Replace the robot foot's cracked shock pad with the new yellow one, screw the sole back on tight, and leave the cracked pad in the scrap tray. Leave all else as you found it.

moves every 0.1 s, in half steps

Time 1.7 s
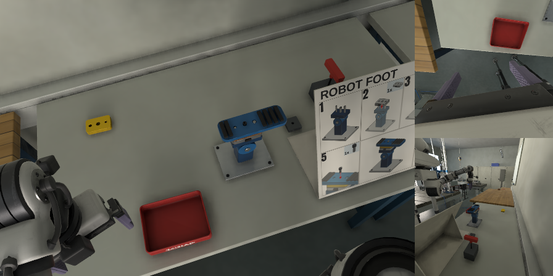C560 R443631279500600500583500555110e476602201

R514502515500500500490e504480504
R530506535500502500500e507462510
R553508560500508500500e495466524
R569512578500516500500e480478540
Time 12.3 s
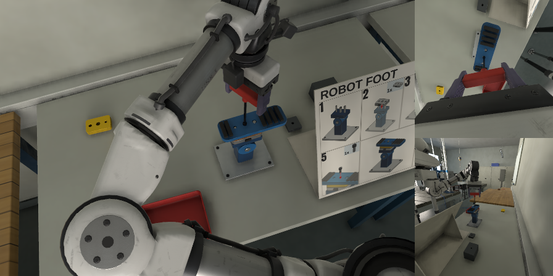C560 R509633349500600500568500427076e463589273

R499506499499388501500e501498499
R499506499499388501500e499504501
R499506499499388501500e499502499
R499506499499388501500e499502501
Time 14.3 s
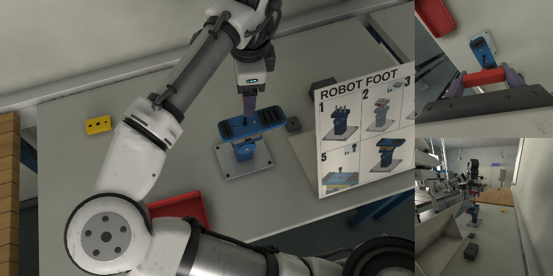C560 R510630349501600500508500600076e461595277

R500498500499612501500e498510507
R499496499500610503500e501498501
R499498499500610500500e499504501
R497496500500612500500e502494496
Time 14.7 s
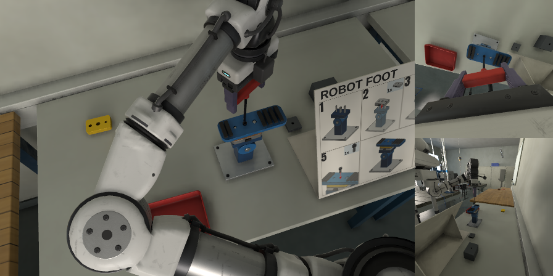C560 R510629349500600500578500562076e461596277

R499496501500612500500e500500500
R500496500500610500500e501496499
R500498500500610500500e503490497
R499498501500612500500e500498500
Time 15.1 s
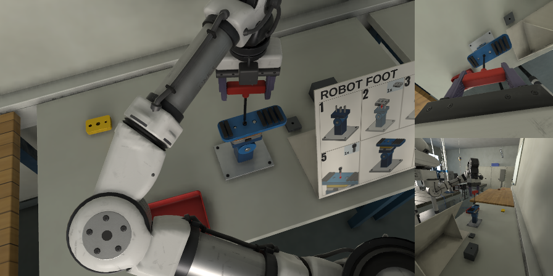C560 R510629349500600500599500486076e462595277

R499498501500612500500e500502503
R500498500500612500500e500506506
R500496500500612500500e501496499
R501496501500612500500e501498501
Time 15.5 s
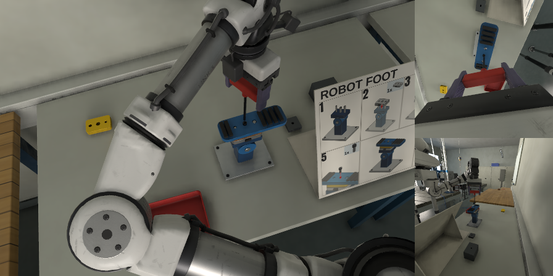C560 R509628349500600499557500418076e462596277

R501498501500610500500e503496503
R501498501500610500500e498506504
R499496501500612500500e500500500
R499496501500612500500e501494499
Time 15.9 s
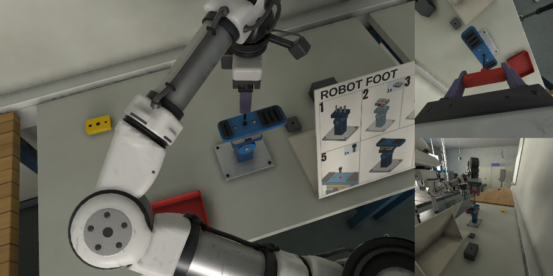C560 R509628350500600500489500401076e462596278

R500496500500612500500e500498500
R503496500500610500500e501496499
R501498501500610500500e500500500
R500496500500612500500e501496499
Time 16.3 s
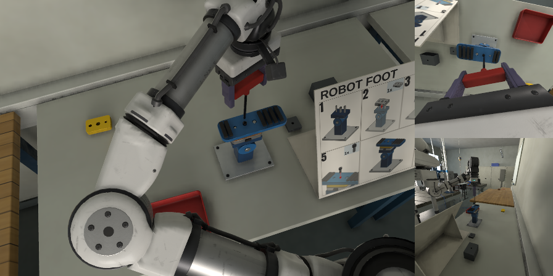C560 R509627350499600500414499448076e462595278

R500496500500604500500e497510506
R500498500500566500500
hold
R500500500500504500500
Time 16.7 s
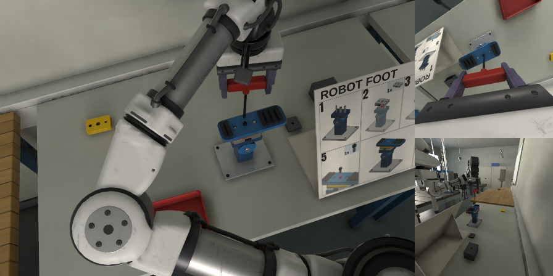C560 R509626350500600500400500496076e462597279

hold
R501502499
R501514499
R501524499e496508496
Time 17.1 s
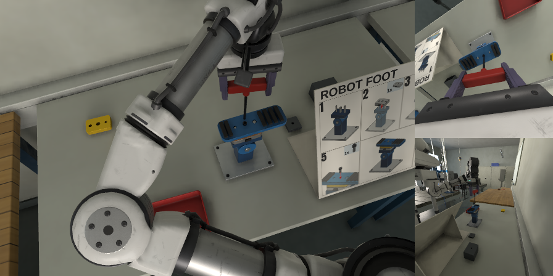C560 R510628350500600500400500496076e461598279

R503524500e496508496
R503518500e497506497
R500514500e499498493
R497512500500492500500e500488489
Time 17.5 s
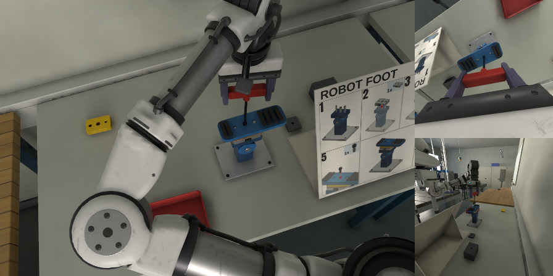C560 R510632350500600500400500495076e461599278

R499508499500456500500e504474483
R500506500500414500500e509460481
R500506500500394500500e514454479
R499506501500390500500
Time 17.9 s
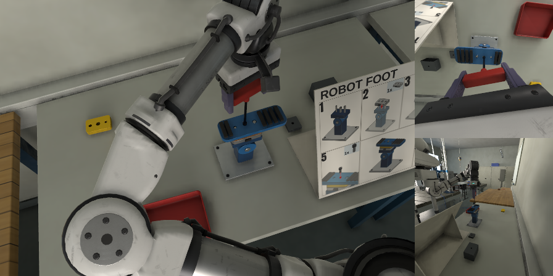C560 R509632350500600501421500439076e463591275

R497506500500388500500e505488493
R497506500500388500500e501500499
R499506499500388500500e497508503
R499506499499388501500e499502501
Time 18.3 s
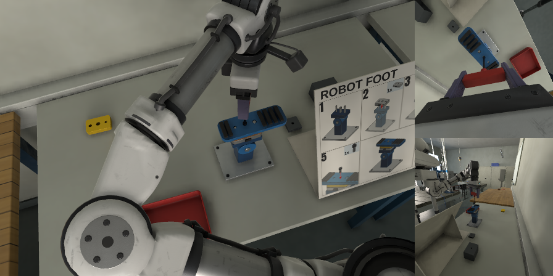C560 R509632349500600501490501400076e463590273

R499506499499388501500e500502503
R499506499500388500500
R499506499500390500500e501496499
R500506500497390500500e498506504
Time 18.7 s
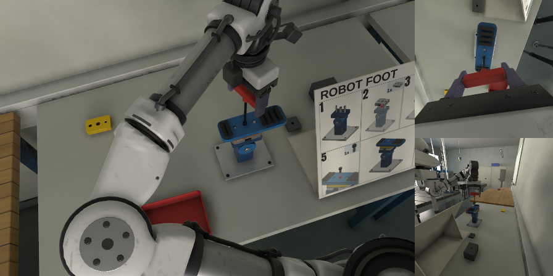C560 R509632349500600501557501418076e463589273

R500506500497388500500e500502503
R499506499500388500500e499504501
R500506497500388500500e499502499
R500506500499388499500e499504501
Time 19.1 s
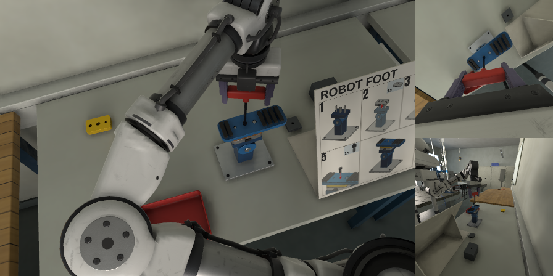C560 R510632349500600500600500495076e463589273

R500506500499388499500e498506504
R500506500500388500500e500500500
R501506499500388500500e499504501
R500506500500388500500e499502501
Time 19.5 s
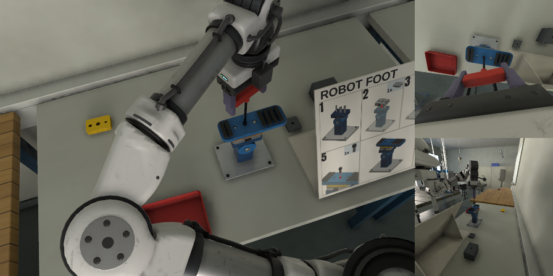C560 R510632349500600501572500570076e463589273

R500506500499390499500e500504503
R500506500499390499500e498506504
R500506500500388500500e500500500
R500506500500388500500e500498500
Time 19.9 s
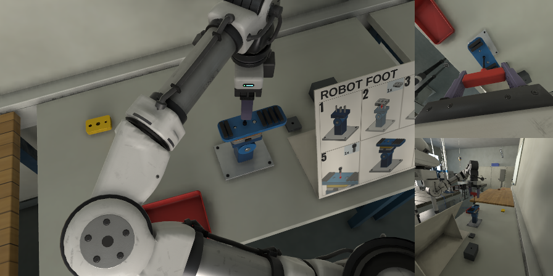C560 R511632349500600501509499600076e463589273

R500506500500388500500e503494497
R500504500499396499500
R500494500499434499500
R500484500500482500500
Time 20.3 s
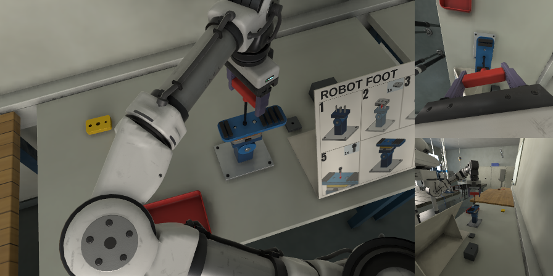C560 R510632350501600501444500583076e465586272

R500482500499540501500
R500490500499586501500
R499498499500606500500e487540518
R499498499500610500500e490530512
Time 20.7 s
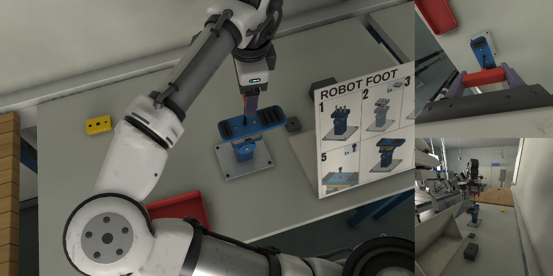C560 R510630349501600500501500600076e463591275

R500496497500612500500
R500496500500612500500e495520513
R500500500499610501500e498510507
R499496499499610501500e500502503
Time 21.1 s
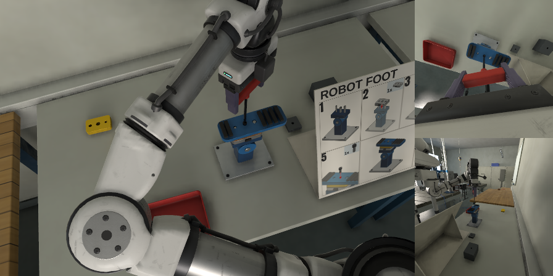C560 R510629349500600500567500575076e461596277

R500496500500612500500e500504503
R499498501500612500500e502492496
R500498500500610500500e501496499
R500496500500610500500e501494499
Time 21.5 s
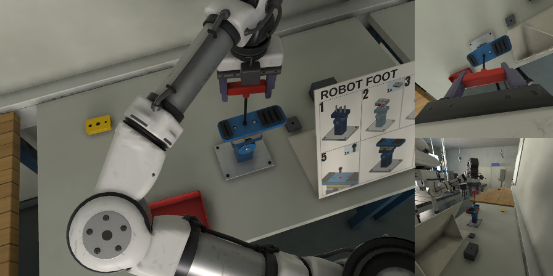C560 R510628349500600499600500492076e462596277

R499496501500612500500e501496499
R499498501500612500500e500502503
R500498500500612500500e500502503
R501496501500612500500e498504504
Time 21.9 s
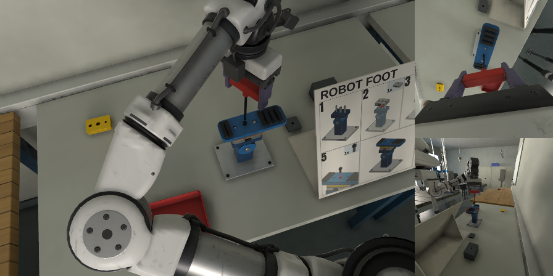C560 R509628349500600499562500422076e462596278

R499496501500610500500e501496499
R499498501500610500500e500500500
R500498500501612501500e501496499
R501496501500612500500e501492499
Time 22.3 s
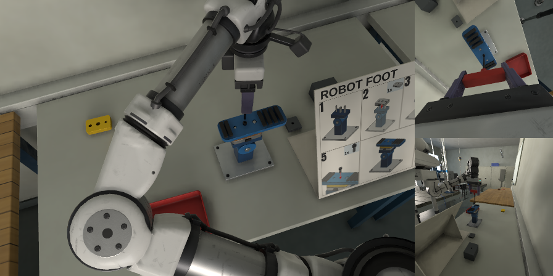C560 R509627350499600500485500401076e462596278

R501496501500610500500e501498501
R501498501500612500500e501496499
R500498500500612500500e500504503
R501496499500612500500e500500500
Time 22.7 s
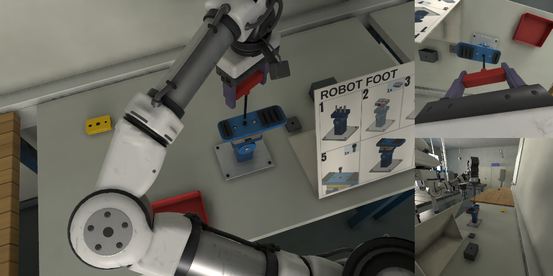C560 R509627350499600500418500443076e462595278

R501496499500610500500e500504503
R501496499500604500500e498510507
R500498500500566500500
R500500500500524500500
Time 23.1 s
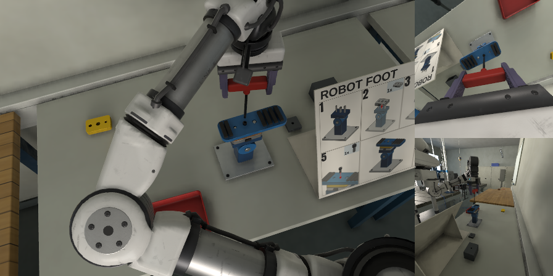C560 R510626350500600501400500499076e462597279

R500500500500504500500
hold
hold
R501514501
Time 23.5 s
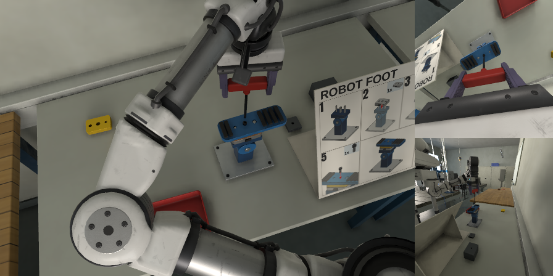C560 R510626350500600501400500500076e462597279

R500526503e496510498
R500524503e496510498
R500516500e497504497
R501514499e499498493
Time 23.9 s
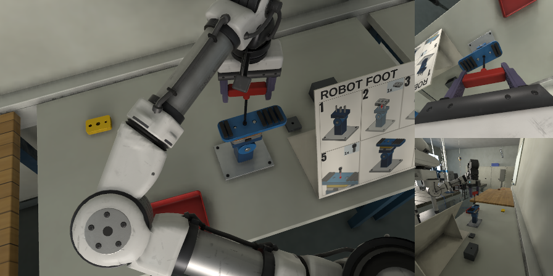C560 R510631350500600501400500500076e461599279

R499514499500494500500e500490489
R499510501500456500500e505474485
R499506501500414500500e509458478
R499506501500392500500
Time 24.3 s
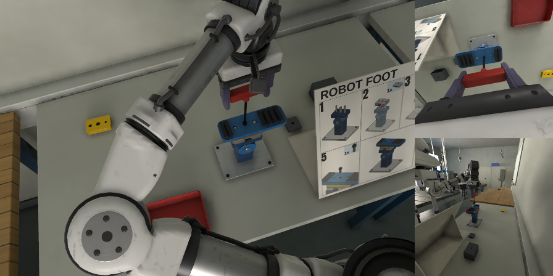C560 R510632350500600500408500460076e462594276

R497506500500388500500
R499506499500388500500e505484490
R499506499500386500500e502492493
R500506500499386501500e499504501
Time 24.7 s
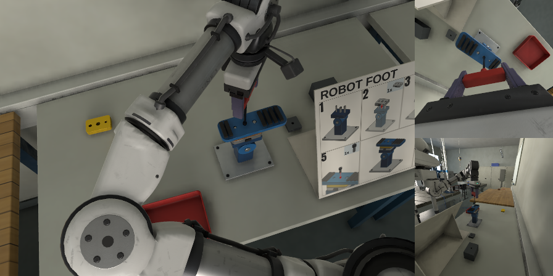C560 R509632350500600501467501405076e463589273

R500506500499388501500e500502503
R499506499500388500500e499504501
R499506499500388500500e497506500
R499506499499388499500e499502499
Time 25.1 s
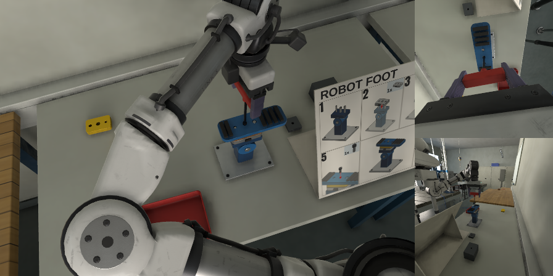C560 R509632349500600500546500411076e463590273

R499506499499386499500e501498499
R499506499500386500500e503492497
R500506500499388501500e500502503
R500506500497388500500e501500504
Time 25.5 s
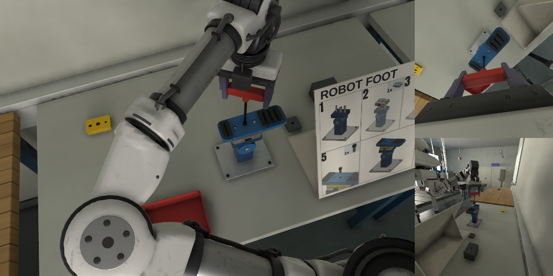C560 R510632349500600500596500473076e463589273

R500506500499386499500e500502500
R500506497500386500500e497504500
R501506499500388500500e499500499
R500506500500388500500e499504501
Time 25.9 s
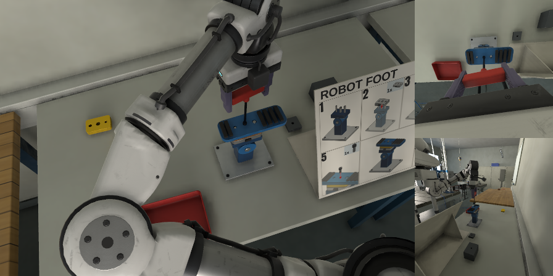C560 R510632349500600500585500552076e463588273

R500506500499388499500e500504503
R500506500499388499500e500504503
R500506500500386500500e500504503
R501506501500386500500e501500501
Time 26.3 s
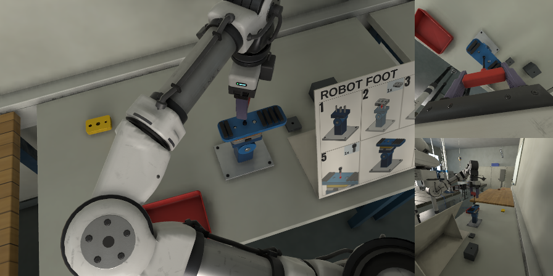C560 R511632349500600501520499598076e464589273

R501506501499388499500e498504504
R501506501499388499500
R500504500500394500500
R500494500500432500500
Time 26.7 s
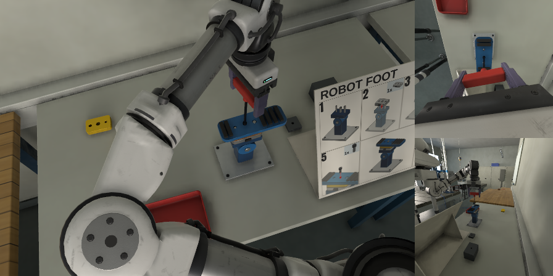C560 R510632350500600501446500584076e465585272

R500484500500482500500
R500482500500540500500
R501490499500586500500
R500496500500608500500
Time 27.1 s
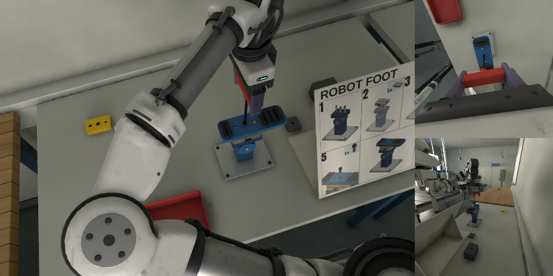C560 R511629350501600501481500598076e464588274

R499498499500610500500e488536517
R499496499499610501500
R499496499499612501500e494528517
R499498501500612500500e498512507
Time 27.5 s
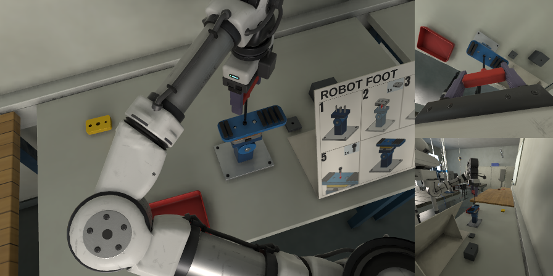C560 R510629349500600500559500581076e462596278

R500498500500610500500e500496497
R499496499500610500500e500498500
R499496499500612500500e500494494
R499498501500612500500e500504503
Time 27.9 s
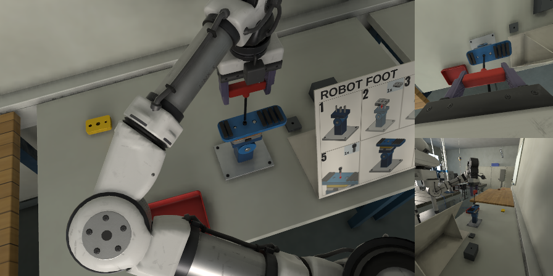C560 R510628349500600500597500522076e462596277

R499498501500610500500e501500501
R499498501500610500500e500502503
R499496501500612500500e501494499
R500496500500612500500e501494499
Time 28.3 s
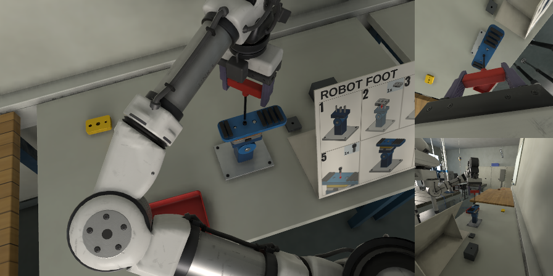C560 R509628349500600499583500444076e462596278

R500498500501612501500e501500501
R500498500501612501500e501496499
R501498501500610500500e501498501
R501496501500610500500e501496501
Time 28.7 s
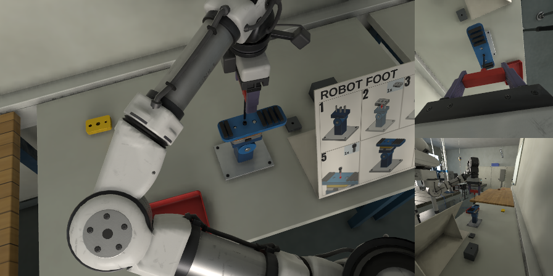C560 R509627349499600500506500400076e462595278

R501496501500612500500e500506506
R500496500500612500500e500502503
R500498500500612500500e501496499
R500496500500610500500e501498501
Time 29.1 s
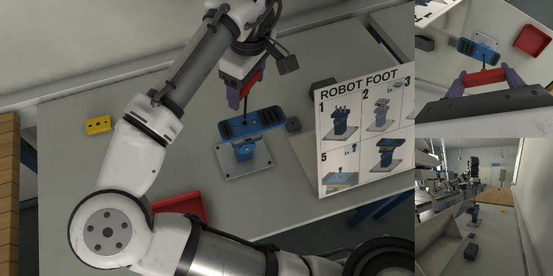C560 R509626350499600500439500421076e462595278

R500496500500610500500e501496499
R501498501500612500500e500502503
R503498500500604500500e498508507
R501498499500566500500
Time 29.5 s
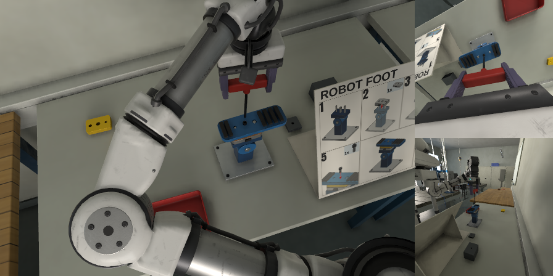C560 R510626350500600501400500495076e462596279

R500498500500526500500
R500500500
hold
R500502500
R501514501500500500500
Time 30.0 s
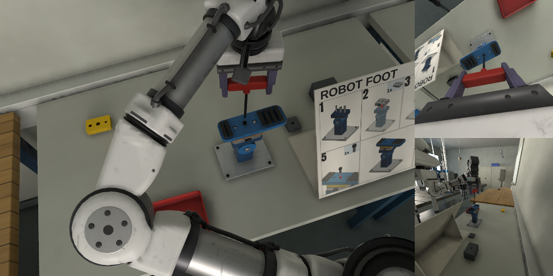C560 R510626350500600501400500500076e462597279

R501524501500502500500e497510500
R501524501e497508497
R500518500
R500514500
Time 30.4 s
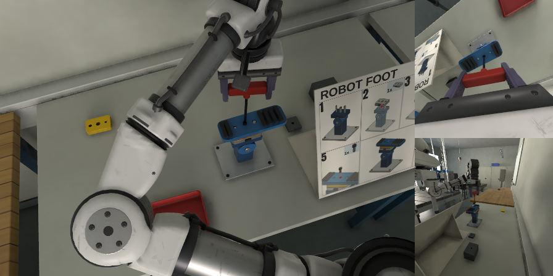C560 R510631350500600501400500501076e461599279

R500514500500492500500
R500510500500454500500e502484490
R500506500500414500500e506464480
R500506500500392500500
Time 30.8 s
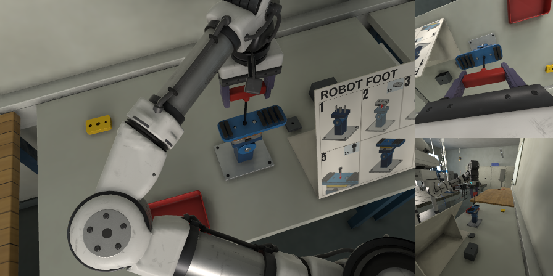C560 R510632350500600500405500469076e461596277

R500506500500388500500e514454476
R497506500500388500500e509468483
R499506499500388500500e505484490
R499506499500388500500e499502499
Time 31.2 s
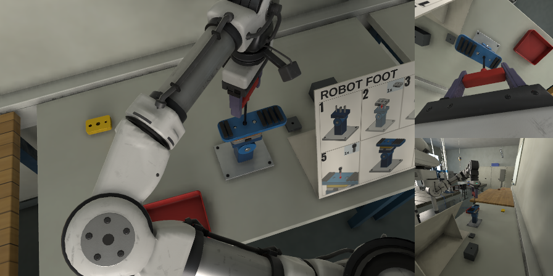C560 R509632350499600500457500410076e463589274

R499506499500388500500e499502499
R499506499499388499500e499504501
R499506499499386499500e499506501
R500506500500386500500e501500499
